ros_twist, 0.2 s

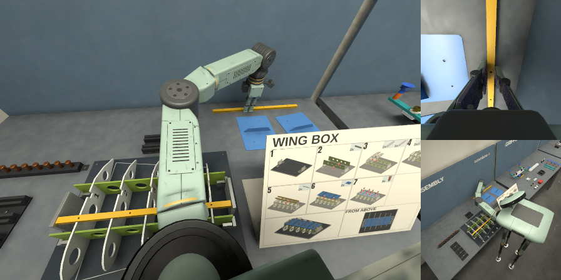R 774 -380 12, 13 -3 -99, 97 -20 13, 14. Base. Head -17 49. Camera 231 -23 481, 63 -20 -75, -30 -96 0

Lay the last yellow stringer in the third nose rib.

twist: {linear: {x: 0.000, y: 0.000, z: 0.066}, angular: {x: 0.00, y: 0.00, z: 0.00}}
gripper: {position: 0.000}
cmd_vel: {linear: {x: 0.000, y: 0.000}, angular: {z: 0.00}}
head: {pan: 0.00, tilt: 0.00}
